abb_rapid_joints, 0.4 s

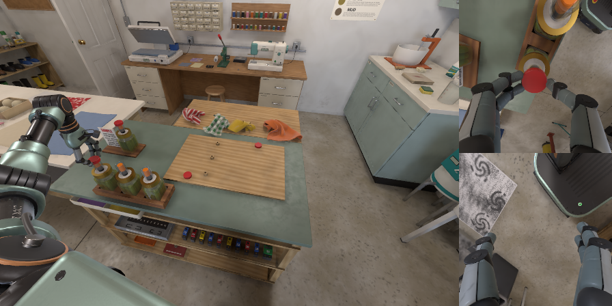R joints -41 8 86 6 -56 -50, 51 -299 640, -18 -4 -98, 61 78 -15, 126, tips 0 -75 146, 12 74 147, -12 74 147. L joints 30 65 50 52 -99 -9, 403 737 1066, 0 0 -100, -88 -47 0, 34, tips 0 25 145, 12 -27 146, -12 -25 146. Torso joints 822. Base. Camera 128 32 1588, 67 26 -69, 37 -93 0
T_ROB_R: MoveAbsJ [-40.5,8.2,86.4,5.5,-56.1,-50.3], vmax, fine, tool0;
T_ROB_R: g_MoveTo 126.1;
T_ROB_R: Set_thumb [0.0,-74.9,145.6];
T_ROB_R: Set_index [11.5,73.7,146.7];
T_ROB_R: Set_middle [-11.5,73.7,146.7];
T_ROB_L: MoveAbsJ [30.4,65.4,49.7,52.3,-98.8,-8.7], vmax, fine, tool0;
T_ROB_L: g_MoveTo 33.8;
T_ROB_L: Set_thumb [0.0,25.1,145.1];
T_ROB_L: Set_index [11.5,-26.6,146.2];
T_ROB_L: Set_middle [-11.5,-24.9,146.0];
Set_torso [822.0];
Set_base [0.0,0.0,0.0];

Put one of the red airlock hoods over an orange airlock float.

T_ROB_R: Set_index [11.5,73.6,146.8];
T_ROB_R: Set_middle [-11.5,73.6,146.8];
T_ROB_L: MoveAbsJ [30.5,65.2,49.6,52.1,-98.6,-8.8], vmax, fine, tool0;
T_ROB_L: g_MoveTo 19.3;
T_ROB_L: Set_thumb [0.0,18.1,143.1];
T_ROB_L: Set_index [11.5,-20.1,144.7];
T_ROB_L: Set_middle [-11.5,-19.9,144.5];
